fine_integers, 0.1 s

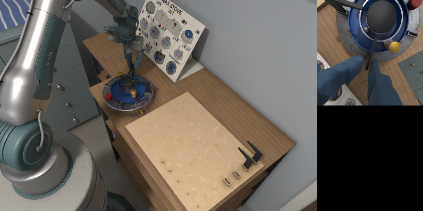R 567 247 118, -1 0 -100, -55 84 0, 16. Camera 70 -460 893, 43 45 -78, 72 -69 -1
56729,24662,11768,8932,-30045,-7,1600

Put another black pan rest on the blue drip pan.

56705,24753,13560,8930,-30036,-19,1600
